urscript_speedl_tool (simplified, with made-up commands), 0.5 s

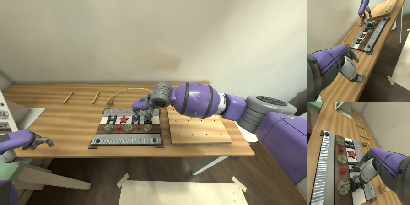R -66 442 314, 0 100 0, -83 0 55, 21, tips 15 22 124, 15 73 125, 6 44 72, -10 41 64. L -424 403 125, 0 100 -1, -57 -1 -82, 32, tips 15 -16 124, 15 -82 126, 6 -44 74, -10 -40 66. Base. Head 0 47. Camera 500, 0 73 69, 100 0 0

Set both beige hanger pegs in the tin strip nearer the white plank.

right: speedl(in_tool([-0.217, 0.024, -0.004, 0.01, 0.00, 0.12]), a=5)
right: rq_move(197)
right: set_thumb([0.000, 0.000, 0.000])
right: set_index([0.000, 0.000, 0.000])
right: set_middle([0.000, -0.001, 0.002])
right: set_ring([0.000, -0.001, 0.002])
left: speedl(in_tool([-0.056, -0.211, 0.021, 0.00, 0.00, 0.16]), a=5)
left: rq_move(195)
left: set_thumb([0.001, -0.004, -0.001])
left: set_index([0.001, 0.017, -0.001])
left: set_middle([0.000, 0.000, 0.000])
left: set_ring([0.000, 0.000, 0.000])
set_base([0.000, 0.000, 0.000])
set_head([0.00, 0.00])
